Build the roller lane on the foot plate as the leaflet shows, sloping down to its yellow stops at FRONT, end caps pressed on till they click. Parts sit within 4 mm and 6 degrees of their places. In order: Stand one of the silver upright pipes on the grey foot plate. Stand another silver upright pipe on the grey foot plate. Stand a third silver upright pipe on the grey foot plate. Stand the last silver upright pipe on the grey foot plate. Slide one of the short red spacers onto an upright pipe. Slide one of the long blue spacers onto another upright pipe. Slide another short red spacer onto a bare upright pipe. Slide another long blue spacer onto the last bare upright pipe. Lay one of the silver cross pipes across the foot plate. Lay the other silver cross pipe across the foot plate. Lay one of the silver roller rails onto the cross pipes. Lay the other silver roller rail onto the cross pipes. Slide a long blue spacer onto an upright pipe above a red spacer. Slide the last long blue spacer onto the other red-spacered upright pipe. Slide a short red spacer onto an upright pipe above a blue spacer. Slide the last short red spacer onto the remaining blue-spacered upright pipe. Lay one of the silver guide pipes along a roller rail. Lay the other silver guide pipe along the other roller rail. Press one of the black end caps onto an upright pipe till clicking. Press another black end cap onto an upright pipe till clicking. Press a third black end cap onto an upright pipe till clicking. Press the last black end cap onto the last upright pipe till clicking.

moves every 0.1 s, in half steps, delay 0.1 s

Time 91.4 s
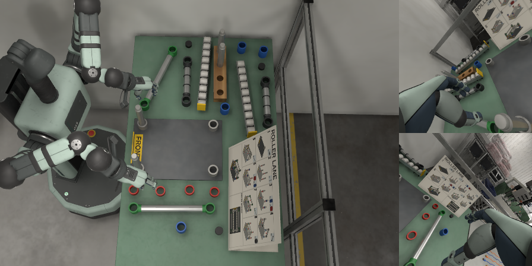C568 R459825342500600500596500472081t513489603i520589604m505589605r491533555e369789338 L461855438501600499406500465046t513490605i520432606m506432605r491466554e414785488

L579492569500524498500
L580496567502526498500
L581498569502526500500
L583496569502526500500
L581496569500526500500
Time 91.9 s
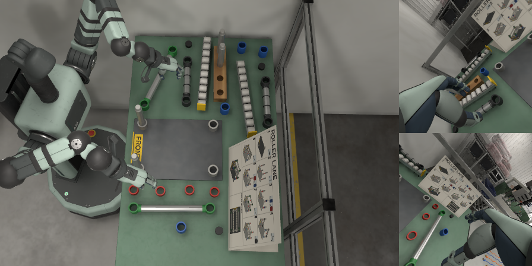C568 R459825342500600500596500472081t513489603i520589604m505589605r491533555e369789338 L484854457500600499401500488046t513490605i520432606m506432605r491466555e420796508

L578498567500526498500
L576498567502524498500e525544539
L577496569502524500500e534548532
L579496569502526500500e532540518
L581498569502526498500
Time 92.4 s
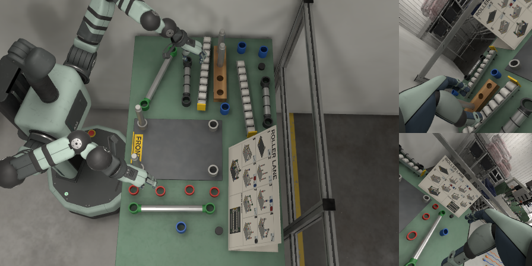C568 R459825342500600500596500472081t513489603i520589604m505589605r491533555e369789337 L506853476499600499401499512046t513490605i520432606m506432605r491466555e428807518

L581500569500526498500
L576502567500526500500
L570506560502522498500
L558510551502516498500
L540512535502510498500
